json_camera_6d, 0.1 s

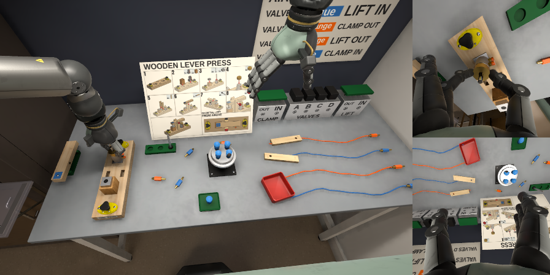R 189 -133 517, 0 62 79, -100 7 -6, 126, tips 0 -75 145, 23 74 147, 0 74 147, -23 74 147. L -325 45 699, -8 59 81, 87 43 -23, 24, tips 0 22 144, 23 -87 141, 0 -20 145, -23 -86 142. Base. Camera 666, 0 -62 -79
{"right": {"position": [0.189, -0.133, 0.517], "rotation": [0.090, 0.784, -0.614, -0.996, 0.071, -0.056], "gripper": 0.126, "thumb": [0.000, -0.075, 0.145], "index": [0.023, 0.074, 0.147], "middle": [0.000, 0.074, 0.147], "ring": [-0.023, 0.074, 0.147]}, "left": {"position": [-0.325, 0.045, 0.699], "rotation": [0.481, -0.687, 0.545, 0.874, 0.430, -0.228], "gripper": 0.024, "thumb": [0.000, 0.022, 0.144], "index": [0.023, -0.087, 0.141], "middle": [0.000, -0.020, 0.145], "ring": [-0.023, -0.086, 0.142]}, "base": [0.000, 0.000, 0.000]}

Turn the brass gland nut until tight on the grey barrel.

{"right": {"position": [0.189, -0.133, 0.517], "rotation": [0.090, 0.784, -0.614, -0.996, 0.071, -0.056], "gripper": 0.126, "thumb": [0.000, -0.075, 0.145], "index": [0.023, 0.074, 0.147], "middle": [0.000, 0.074, 0.147], "ring": [-0.023, 0.074, 0.147]}, "left": {"position": [-0.325, 0.044, 0.698], "rotation": [0.480, -0.688, 0.545, 0.874, 0.429, -0.229], "gripper": 0.011, "thumb": [0.000, 0.023, 0.144], "index": [0.023, -0.087, 0.142], "middle": [0.000, -0.020, 0.146], "ring": [-0.023, -0.087, 0.142]}, "base": [0.000, 0.000, 0.000]}
